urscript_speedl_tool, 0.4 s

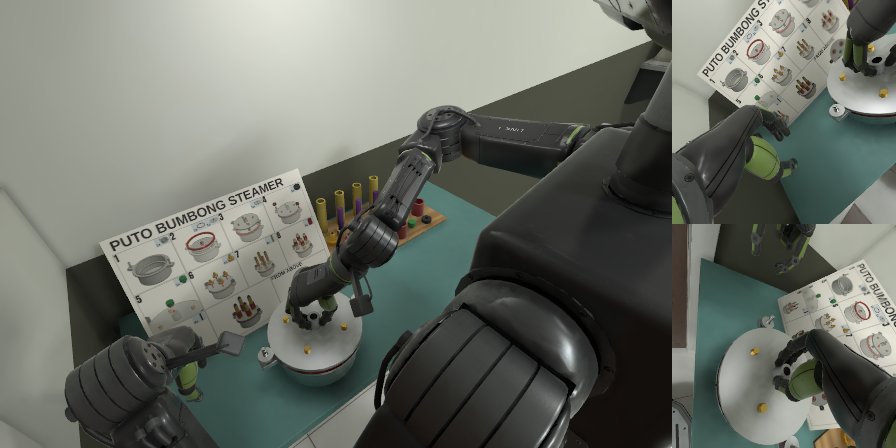R -72 542 392, -2 100 5, -100 -2 3, 14, tips 15 32 124, 24 59 124, 6 64 125, -11 43 56, -22 42 51. L -245 499 263, 0 100 0, 35 0 -94, 36, tips 15 -21 124, 24 -72 125, 7 -72 125, -10 -40 66, -21 -39 60. Base. Camera 1470, -4 62 78, 100 6 0

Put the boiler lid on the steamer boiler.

speedl(in_tool([0.000, 0.000, 0.000, 0.00, 0.00, 0.00]), a=5) # right
rq_move(143) # right
set_thumb([0.000, -0.044, 0.003]) # right
set_index([0.002, 0.043, 0.001]) # right
set_middle([0.000, 0.040, 0.003]) # right
set_ring([0.001, -0.005, 0.011]) # right
set_little([0.000, -0.002, 0.006]) # right
speedl(in_tool([0.000, 0.000, 0.000, 0.00, 0.00, 0.00]), a=5) # left
rq_move(160) # left
set_thumb([0.000, 0.000, 0.000]) # left
set_index([0.000, 0.000, 0.000]) # left
set_middle([0.000, 0.000, 0.000]) # left
set_ring([0.000, 0.000, 0.000]) # left
set_little([0.000, 0.000, 0.000]) # left
set_base([0.000, 0.000, 0.000])
